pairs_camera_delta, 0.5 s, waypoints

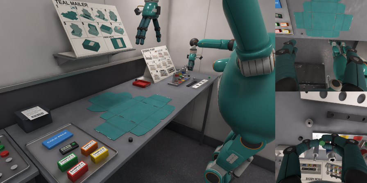R 469 -187 1428, 1 92 39, -53 34 -78, 4, tips 0 -12 129, 12 9 131, -12 9 131. L 55 -231 726, -1 92 38, 62 -29 73, 126, tips 0 75 145, 12 -74 147, -12 -74 147. Base. Camera 461, 0 -92 -38

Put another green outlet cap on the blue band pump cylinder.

R: position x=-38 y=-5 z=-21 rotation rx=+0.0 ry=+1.0 rz=+0.9 grip=-4 thumb thumb_x=+0 thumb_y=+5 thumb_z=-3 index index_x=+0 index_y=-5 index_z=-3 middle middle_x=+0 middle_y=-5 middle_z=-3 | L: position x=+0 y=+0 z=+0 rotation rx=+0.0 ry=+0.0 rz=+0.0 | base forward=+0 left=+0 turn_left=+0.0
